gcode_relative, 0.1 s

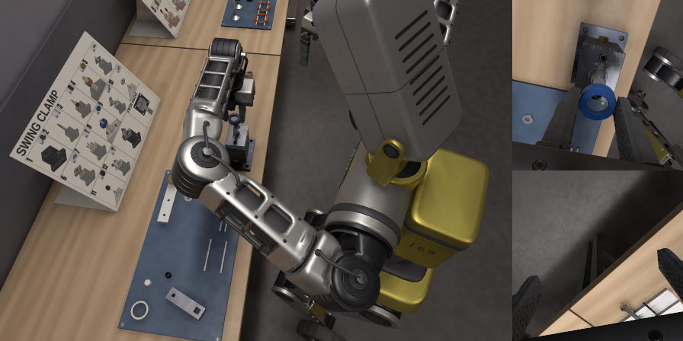R 309 -360 234, 0 0 -100, 25 97 0, 110. L 430 -95 178, 0 0 -100, -95 -31 0, 33. Base. Camera 108 393 898, 24 -44 -87, -90 -44 -2

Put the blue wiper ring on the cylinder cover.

T2 G91 G1 X-0.1 Y-0.1 Z-9.4 A0.0 B0.0 C0.0 S23.0
